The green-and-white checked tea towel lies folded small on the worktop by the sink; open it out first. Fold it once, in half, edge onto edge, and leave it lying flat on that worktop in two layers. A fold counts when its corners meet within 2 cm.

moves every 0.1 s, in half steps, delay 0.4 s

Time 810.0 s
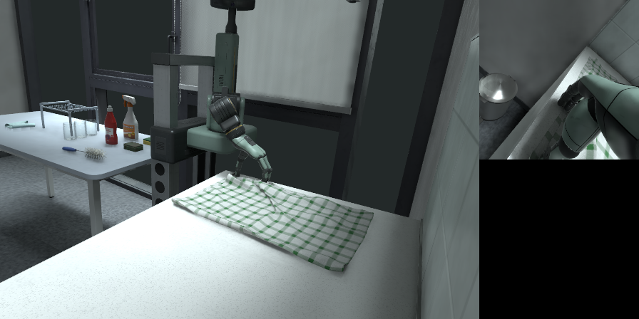C518 R516588492499600498592500460085t516495624i521595626m504593625r487595622e490540525

Rt497507503i500498501m500501501
Rt498526505i500487502m500488502r500497500
Rt500539505i500477502m500482502r500494500
Rt500531503i500483500
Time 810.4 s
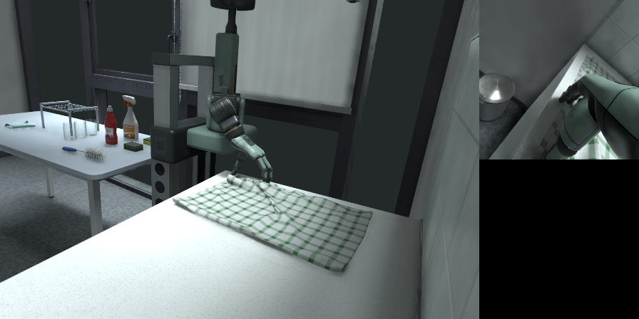C518 R516589492500600498591499458096t518485622i521601626m504610624r487601622e489541526

Rt501514501i500493499m500493500r500496500
Rt500498499i500501499r500496500
Rt500492498i500503499r500495500
Rt500490498i500504499r500495500
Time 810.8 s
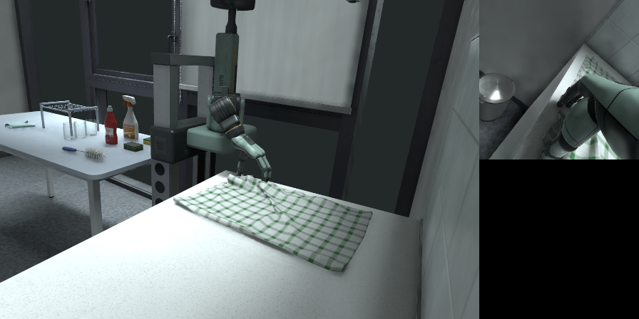C518 R516588493499600498591500458059t515515628i521583627m504595626r487596622e490540526

Ri500503500m500498500r500494500
Rt500494499i500499500m500496500r500493500
Rt500495499r500494500
Rt500495499i500499499
